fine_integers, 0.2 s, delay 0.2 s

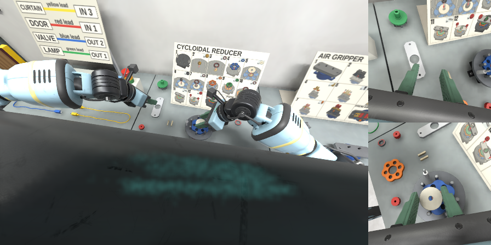R 389 -8 963, 16 57 -81, 96 -28 0, 43. L 443 223 997, 53 -30 -80, -49 -87 0, 40. Base. Camera 78 12 1429, 53 9 -84, 17 -99 0
38931,-786,96263,-21399,-16100,-6934,4254,44289,22340,99655,27407,-7150,9200,4045,0,0,0

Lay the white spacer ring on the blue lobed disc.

40182,-551,94628,-21570,-15941,-7060,3254,44260,22321,99655,27400,-7152,9200,4045,1,2,-1
